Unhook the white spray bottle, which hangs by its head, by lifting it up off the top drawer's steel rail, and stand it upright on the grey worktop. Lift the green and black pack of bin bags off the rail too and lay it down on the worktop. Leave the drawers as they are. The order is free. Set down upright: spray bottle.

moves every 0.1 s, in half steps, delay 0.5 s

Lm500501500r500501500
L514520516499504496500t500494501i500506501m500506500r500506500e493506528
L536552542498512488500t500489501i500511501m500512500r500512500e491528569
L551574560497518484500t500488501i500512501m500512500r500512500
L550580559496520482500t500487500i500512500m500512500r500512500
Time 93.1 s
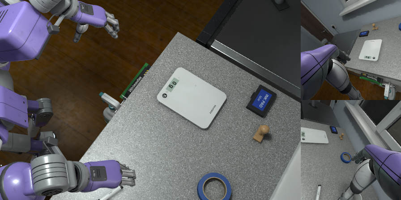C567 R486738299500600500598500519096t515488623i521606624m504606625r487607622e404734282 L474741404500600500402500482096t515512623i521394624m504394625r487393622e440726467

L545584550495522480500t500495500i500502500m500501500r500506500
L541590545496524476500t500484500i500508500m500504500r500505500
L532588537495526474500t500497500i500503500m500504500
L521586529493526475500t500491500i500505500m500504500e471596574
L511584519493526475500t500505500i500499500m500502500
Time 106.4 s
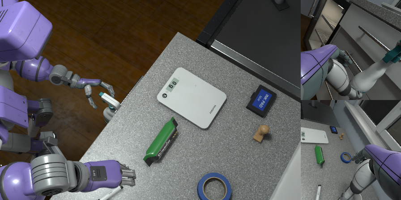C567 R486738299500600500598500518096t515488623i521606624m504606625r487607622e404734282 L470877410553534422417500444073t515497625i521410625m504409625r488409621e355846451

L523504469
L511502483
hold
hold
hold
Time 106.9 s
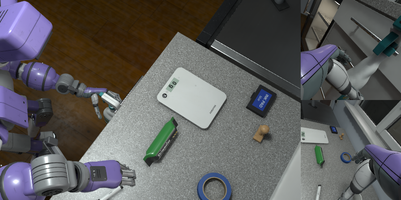C567 R486738299500600500598500519096t515488623i521606624m504606625r487607622e404734282 L479879398552534422417500444090t515506625i521401625m504401625r487400621e363848439

Lt500498500i500504500m500503500r500503500
Lt500492500i500510500m500509500r500509500
Lt500489500i500513500m500512500r500512500
Lt500489500i500513500m500512500r500512500
Lt500490500i500513500m500512500r500512500
Lt500489500i500512500m500512500r500512500
Lt500490500i500499500m500512500r500512500
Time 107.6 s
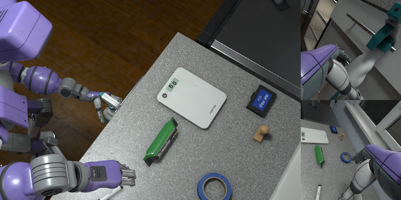C567 R486738299500600500598500518096t515488623i521606624m504606625r487607622e404734282 L481879396552534422417500444086t515504625i521404625m504403625r487402621e365848437

Lt499496500i500502500m500500499r500504500
Lt500483498i500510499m500502499r500502500
Lt501470495i500517498m500507498
Lt502468493i500519497m500509498r500505499
Lt502467492i499522496m500513497
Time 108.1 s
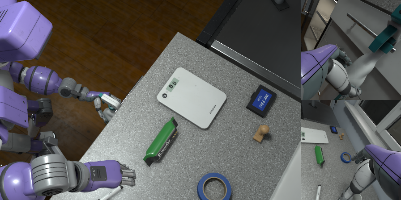C567 R486738299500600500598500518096t515488623i521606624m504606625r487607622e404734282 L481879396553534422417500444056t516491625i521419625m504420625r488420622e365848437

L500498500r501506499
L498482501
L496462506
L488444515500504500500
L478436527500510500500t505466492i500520496m501514498r500506499
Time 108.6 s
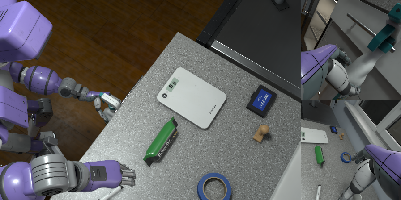C567 R486738299500600500598500519096t515488623i521606624m504606625r487607622e404734282 L481879396553534422417500444053t516487624i521420625m504420625r487423622e365848437

L468428541499518498500t505467491i500518496m501513498r500508498
L466424548499528498500i500518496m501513498r500508498
L478428540500534500500t502482495i500516496m501512497r500502500
L493438528500534500500t497520507i501488503m500494502r500498502e543488627
L498460513498524501500i501485504e535490581
